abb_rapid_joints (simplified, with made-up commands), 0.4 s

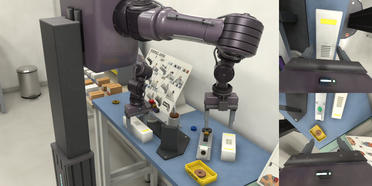R joints 97 80 -121 123 -68 -12 -101, 335 -333 208, 0 0 -100, 79 -62 0, 77. L joints 66 21 -127 104 -49 -32 -108, 256 83 32, 0 0 -100, -99 11 0, 78. Torso joints 920. Base. Camera -475 -977 772, 53 75 -40, 82 -58 -1
T_ROB_R: MoveAbsJ [96.7,79.6,-121.3,122.8,-68.1,-12.3,-101.4], v10, fine, tool0;
T_ROB_R: g_MoveTo 77.5;
T_ROB_L: MoveAbsJ [66.5,21.0,-127.2,103.8,-49.2,-31.7,-107.8], v10, fine, tool0;
T_ROB_L: g_MoveTo 77.6;
Set_torso [920.4];
Set_base [0.0,0.0,0.0];

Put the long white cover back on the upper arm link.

T_ROB_R: MoveAbsJ [96.7,79.6,-121.4,122.7,-68.1,-12.3,-101.5], v10, fine, tool0;
T_ROB_L: MoveAbsJ [66.5,20.9,-127.2,103.7,-49.2,-31.6,-107.8], v10, fine, tool0;
T_ROB_L: g_MoveTo 37.6;
Set_base [0.1,0.0,0.0];
